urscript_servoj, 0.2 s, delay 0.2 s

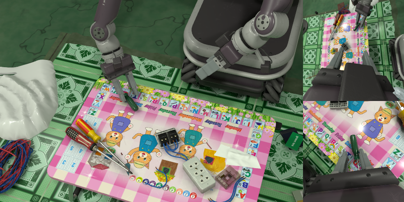R joints 25 50 67 34 -117 -37 -130, 510 -267 273, 36 43 -83, 77 -64 0, 36. L joints -7 31 34 78 65 43 -150, 518 -9 489, 13 -64 -76, -94 16 -30, 60. Torso joints 256. Camera 1347 201 1429, -56 -26 -78, -34 94 -7
servoj([0.4400, 0.8675, 1.1703, 0.6007, -2.0374, -0.6535, -2.2693]) # right
rq_move(158) # right
servoj([-0.1265, 0.5337, 0.5889, 1.3651, 1.1323, 0.7515, -2.6243]) # left
rq_move(92) # left
set_torso([0.256])

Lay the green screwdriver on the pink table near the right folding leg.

servoj([0.4525, 0.7220, 1.2172, 0.6890, -2.0575, -0.6642, -2.2575]) # right
rq_move(128) # right
servoj([-0.1264, 0.5326, 0.5893, 1.3659, 1.1328, 0.7514, -2.6250]) # left
